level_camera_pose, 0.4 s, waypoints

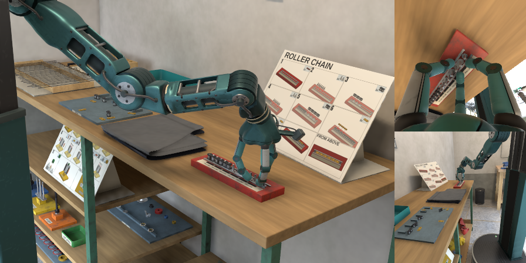R 159 512 1143, 0 100 0, -74 0 -67, 25, tips 0 -22 152, 18 10 152, -17 10 152. Base. Camera 551, 1 33 94, 100 -3 0
R540628536500600500426500433025t500500500i500500500m500500500 B500500500

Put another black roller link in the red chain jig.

R540625536500600500426500433026t500501500m499501500
